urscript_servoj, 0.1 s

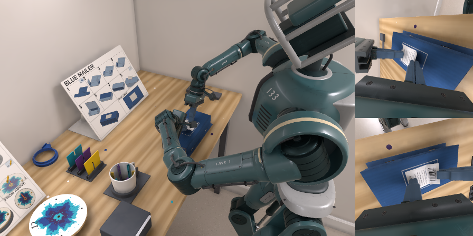R joints 63 73 -86 114 -94 57 -127, 392 -271 67, 10 33 -94, 26 90 34, 0. L joints 60 1 -82 69 94 -53 39, 411 -198 74, -20 -69 -70, 19 67 -72, 0. Torso joints 445. Base. Camera 225 749 869, 18 -77 -61, -98 -22 -1
servoj([1.0999, 1.2765, -1.4962, 1.9848, -1.6407, 0.9897, -2.2104]) # right
rq_move(255) # right
servoj([1.0545, 0.0157, -1.4300, 1.2102, 1.6413, -0.9237, 0.6734]) # left
rq_move(254) # left
set_torso([0.445])
set_base([0.000, 0.000, 0.0000])

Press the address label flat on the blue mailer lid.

servoj([1.0851, 1.2625, -1.5021, 1.9684, -1.6519, 0.9727, -2.2120]) # right
servoj([1.0586, 0.0150, -1.4357, 1.2116, 1.6324, -0.9256, 0.6822]) # left
rq_move(224) # left
set_base([0.000, 0.000, 0.0004])
